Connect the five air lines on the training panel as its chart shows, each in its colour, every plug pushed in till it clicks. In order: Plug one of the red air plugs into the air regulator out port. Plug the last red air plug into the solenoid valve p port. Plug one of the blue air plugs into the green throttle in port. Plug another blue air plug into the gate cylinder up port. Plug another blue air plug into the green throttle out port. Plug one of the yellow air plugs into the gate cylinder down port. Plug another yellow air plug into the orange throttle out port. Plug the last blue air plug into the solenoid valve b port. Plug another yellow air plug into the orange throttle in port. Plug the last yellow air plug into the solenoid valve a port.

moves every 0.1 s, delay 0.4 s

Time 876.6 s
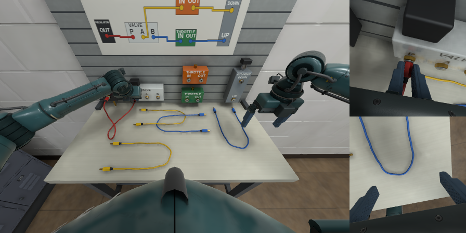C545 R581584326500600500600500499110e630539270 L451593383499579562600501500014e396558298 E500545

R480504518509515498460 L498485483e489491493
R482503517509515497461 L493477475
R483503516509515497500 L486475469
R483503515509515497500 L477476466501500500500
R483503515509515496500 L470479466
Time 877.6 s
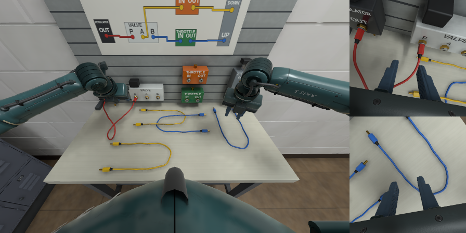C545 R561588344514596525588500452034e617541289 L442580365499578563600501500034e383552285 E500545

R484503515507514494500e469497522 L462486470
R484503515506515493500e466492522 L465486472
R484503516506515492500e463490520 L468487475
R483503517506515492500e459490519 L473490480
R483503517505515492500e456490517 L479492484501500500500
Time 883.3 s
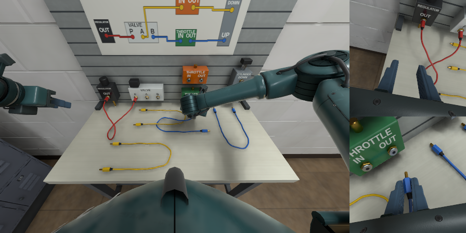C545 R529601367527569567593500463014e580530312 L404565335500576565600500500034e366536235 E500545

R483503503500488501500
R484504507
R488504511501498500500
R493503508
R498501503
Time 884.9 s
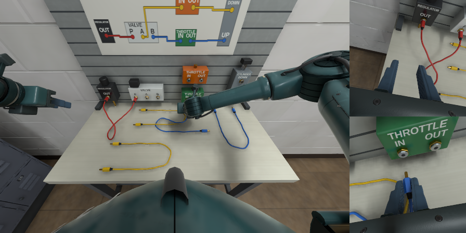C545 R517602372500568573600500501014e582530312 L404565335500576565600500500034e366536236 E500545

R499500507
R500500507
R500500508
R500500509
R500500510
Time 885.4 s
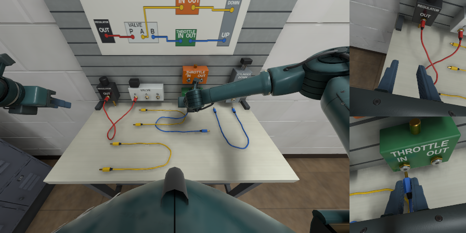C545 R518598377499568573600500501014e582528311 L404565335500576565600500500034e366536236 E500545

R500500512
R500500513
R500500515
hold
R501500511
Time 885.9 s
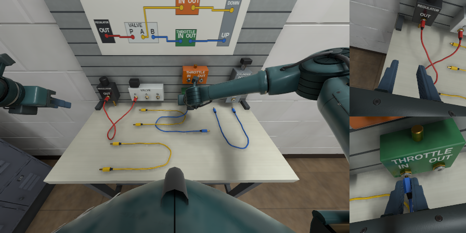C545 R518599381499569573600500501014e580529312 L404565335500576565600500500034e366536236 E500545

hold
hold
R500500506501500500500
R500500501500500500520
R500500500
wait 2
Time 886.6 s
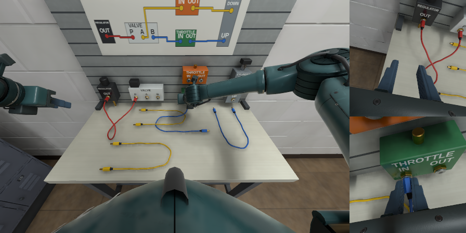C545 R517599382499570572600500501014e579529313 L404565335500576565600500500034e366536236 E500545

R500498498
R501492492
R503485485
R513481479
R524481477499501500500
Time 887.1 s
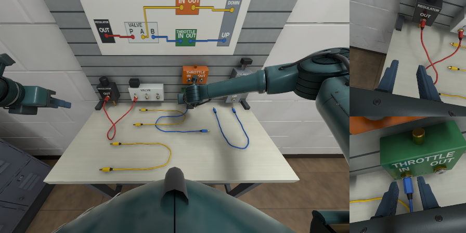C545 R518599382499570572600500501034e580529312 L404565335500576565600500500034e366536236 E500545

R537489484499502500500
R546498492499502500500
R551504498499502500500e538499478
R550504500499503501500e533500478
R550505500499503500500
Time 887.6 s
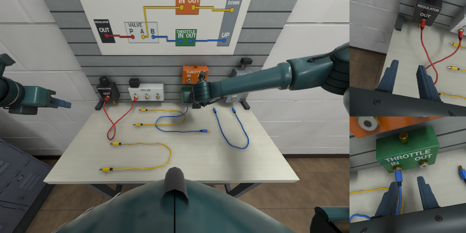C545 R525590372500570572600500500034e588523308 L404565335500576565600500500034e366536236 E500545

R550506500499503500500
R550505501e531513474
R549505501500502500500e530517473
R549506501500503500500e525513474
R547507501e521511475
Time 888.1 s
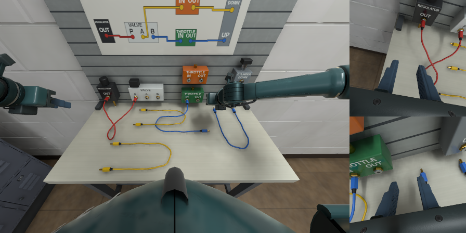C545 R552592371503571571600500496034e607523296 L404565335500576565600500500034e366536235 E500545

R541509503500502500500e516513480
R533511504e511512486
R522514505
R512514506
R505510504
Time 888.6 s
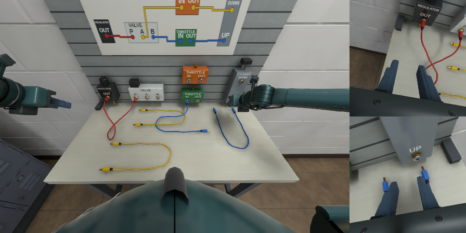C545 R578595372506571570600500492034e622529282 L404566335500576565600500500034e366536235 E500545

hold
hold
hold
R500507505500498500500
R501515510500495500500
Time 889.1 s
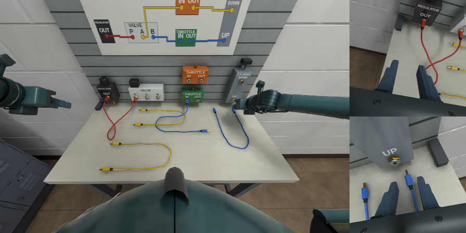C545 R586601375506571570600500491034e624534279 L404566335500576565600500500034e366536235 E500545

R501521512500494500500
R501521511500495500500
R500517509
R500512507
R500507503
hold
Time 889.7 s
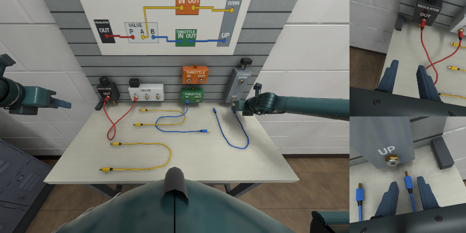C545 R587607378502571570600500496034e623536282 L404566335500576565600500500034e366536235 E500545

hold
R500500500500500500466
hold
hold
hold
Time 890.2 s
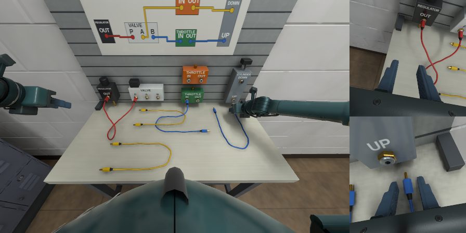C545 R587613381501571571600500499034e621538285 L404566335500576565600500500034e366536235 E500545

hold
hold
hold
hold
R500495491
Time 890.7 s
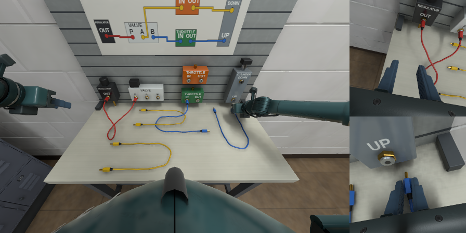C545 R587613381501571571600500499015e621538285 L404566335500576565600500500034e366536235 E500545

R500488481
R499480473499499500500
R497475472e516496473
R490477480499499500500
R484482492499499500500
R486491505
R491499512
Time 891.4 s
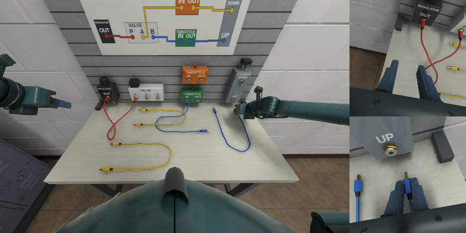C545 R586606372500571570600500499015e625537279 L404566335500576565600500500034e366536235 E500545

R497502510
hold
R500500500
hold
R501500501
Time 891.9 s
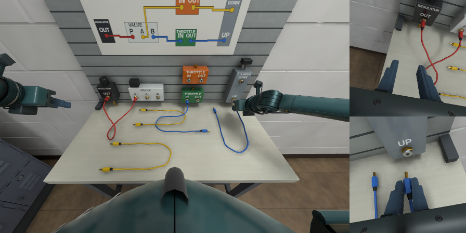C545 R581600372500572569600500500015e625535277 L404565335500576565600500500034e366536235 E500545

R503497504
R506494507501500500500
R506494509
R505495509
R503497508
R501499507
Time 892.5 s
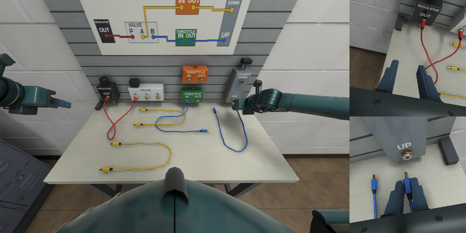C545 R582600373500572570600500500015e625535278 L404565335500576565600500500034e366536236 E500545

R500500507
R500500507
R500500508
R500500509
R501500510501501499500
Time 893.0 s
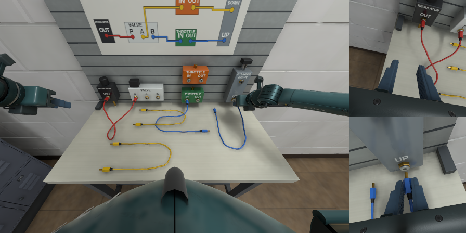C545 R583598377500571570600500500015e624534279 L404565335500576565600500500034e366536236 E500545

R501500512
R501500512
R501500514
R501500511501500500500
R501500510
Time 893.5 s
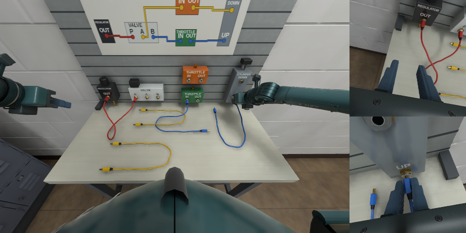C545 R583598381500571570600500500015e622534283 L404565335500576565600500500034e366536236 E500545

hold
hold
R501500505501500500500
R500501501500500500519
R500501500
hold
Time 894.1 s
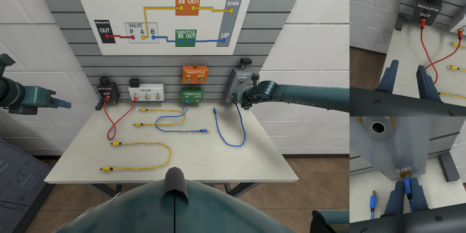C545 R583598383500572569600500500015e621534285 L404565336500576565600500500034e366536236 E500545

hold
hold
hold
R500498498
R499492491
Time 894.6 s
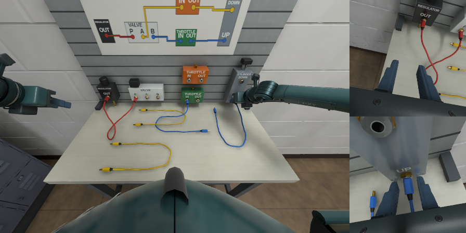C545 R583598382500572569600500500034e621534284 L404565335500576565600500500034e366536236 E500545

R496485484
R486483478500503500500e506492490
R474487477501506500500e499492500
R464498485501508500500
R459508495501508500500
R461515501501507500500
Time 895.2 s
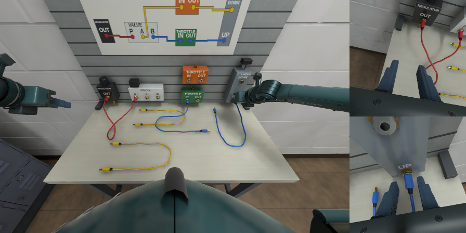C545 R583595379500572569600500500034e623533281 L404565335500576565600500500034e366536235 E500545

R468517503501506500500
R479517505
R489516505500501500500
R496510503
R499504501
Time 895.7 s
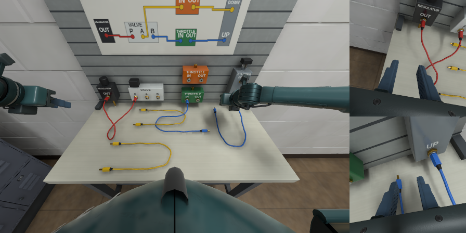C545 R565595372509571570599500487034e616532290 L404565335500576565600500500034e366536236 E500545

hold
hold
R501508504500499500500
R501516509500498500500
R501521511500497499500
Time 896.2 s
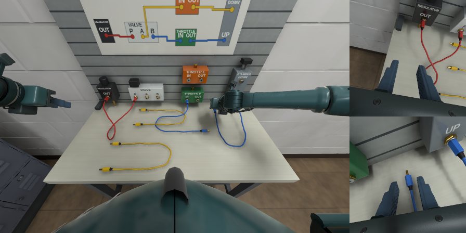C545 R558601374511571570599500484034e610535296 L404565335500576565600500500034e366536236 E500545

R501521511500497500500
R502518509
R501513507
R500507503
hold
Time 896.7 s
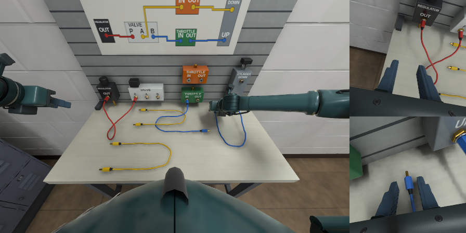C545 R559608378510571570599500487034e609538297 L404565335500576565600500500034e366536236 E500545

R500502501500500500467
hold
hold
R503502500
hold
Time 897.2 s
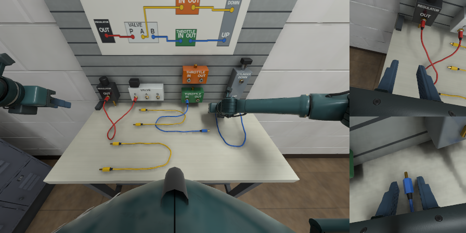C545 R559612380508570570599500488033e607541299 L404565335500576565600500500034e366536236 E500545

hold
hold
hold
R502496490
R501489479499500499500e510489492 Le500500501
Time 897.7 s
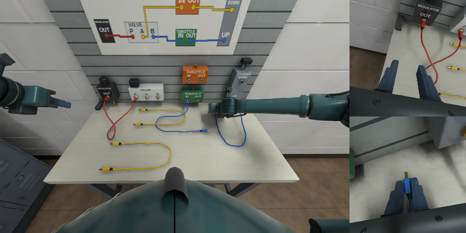C545 R559612381508570571599501488015e608541299 L404565335500576565600500500034e366536236 E500545

R496478472500498500500
R490473470500497500500
R476477474500495500500
R461484481500494500500
R452490488500494500500
R451494494501495500500
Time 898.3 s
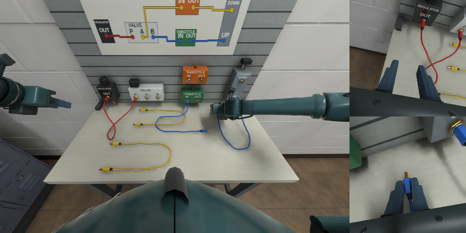C545 R559608373508571570599500489015e611538295 L404565335500576565600500500034e366536236 E500545

R460499504501496500500
R471502514
R484505519e481500512
R493505518
R499502511
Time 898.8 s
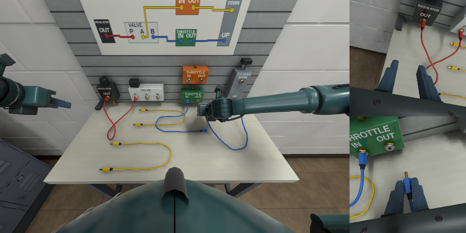C545 R537600364501570571600500499015e605535300 L404565335500576565600500500034e366536236 E500545

hold
hold
R500500500
R500499501
R503497504
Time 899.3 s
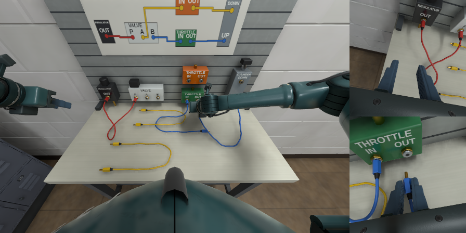C545 R531602371500570571600500500015e596536306 L404566335500576565600500500034e366536236 E500545

R505493508
R506492510
R505494510499501500500
R503497508
R501499507
R500499507
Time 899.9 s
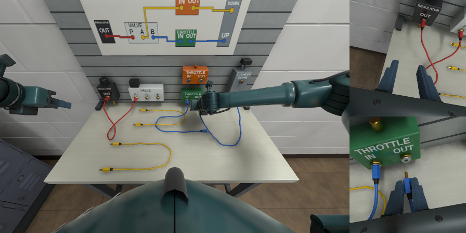C545 R532600374500570572600500500015e597536306 L404566335500576565600500500034e366536236 E500545

R500500508
R500500508
R500500509
R501500511
R501500512
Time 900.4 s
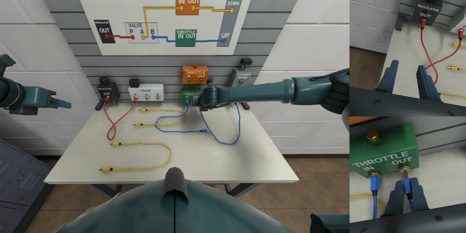C545 R533599378500570571600500499015e596535306 L404566335500576565600500500034e366536236 E500545

R501500513
R501500515
hold
hold
hold
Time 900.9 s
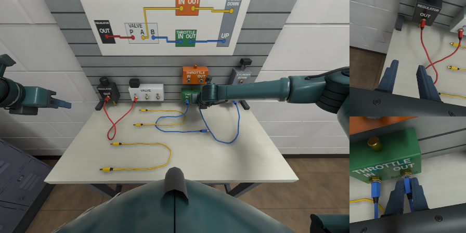C545 R533599382500571570600500500015e595535307 L404566335500576565600500500034e366536236 E500545

R501500506501500500500
R500500501500500500519
hold
R499501500
hold
R500499498
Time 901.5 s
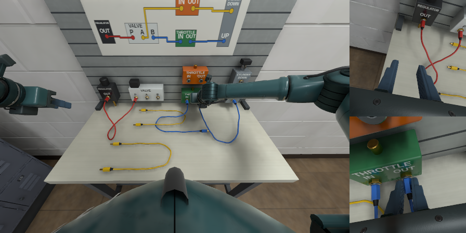C545 R533599382500572569600500500015e594535307 L404566335500576565600500500034e366536236 E500545

R500492491
R497484482500498500500
R486480474500493500500
R475481471500488500500
R466488475500485500500
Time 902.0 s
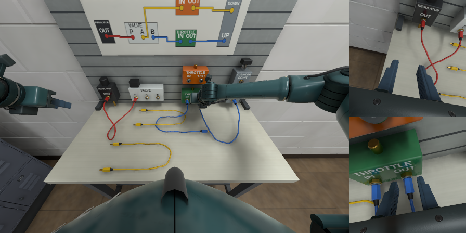C545 R533599381500572569600500499034e594535307 L404566335500576565600500500034e366536235 E500545

R462497481500483500500
R461502485500482500500
R463503488500482500500
R465503489500482500500e489498505
R466504490500481500500e489498505
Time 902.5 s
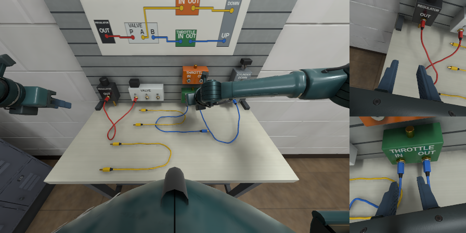C545 R521590368487572569598500518034e597530305 L404566335500576565600500500034e366536236 E500545

R467503490500481501500e488499505
R467503490500482501500
R467503490500482500500
R467503490500482500500
R466503490501482501500
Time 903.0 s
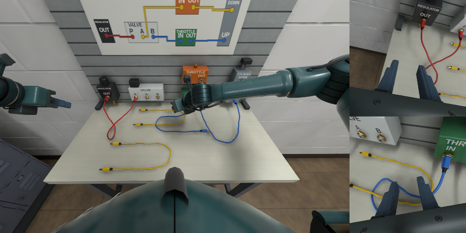C545 R502592362465572561586500550034e591529308 L404565335500576565600500500034e366537236 E500545

R464504489500482501500
R462504488500482500500
R460504489500482500500
R462507490500484500500
R465510492501487501500
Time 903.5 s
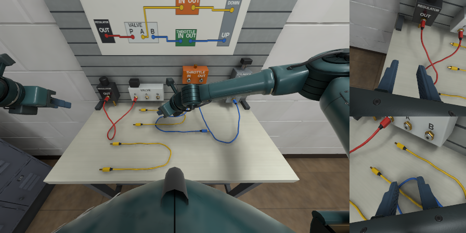C545 R483593357446571546565500576034e582529311 L404565335500576565600500500034e366536236 E500545

R473514495500492500500
R483515499500496500500
R492510500
hold
hold
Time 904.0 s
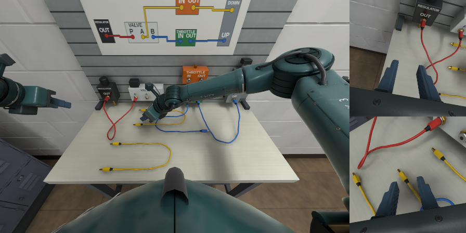C545 R465597352436571530542500591034e567529315 L404565335500576565600500500034e366536236 E500545

hold
hold
R495508502
R489516504
R485521504
R486521504
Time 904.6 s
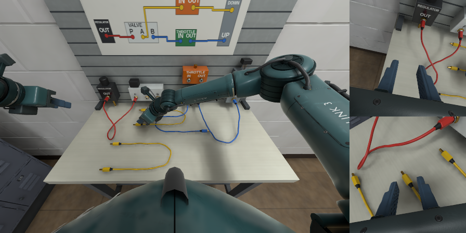C545 R460601351435571528539500592034e563533316 L404565335500576565600500500034e366536236 E500545

R489518504
R493514503
R496508502
hold
hold
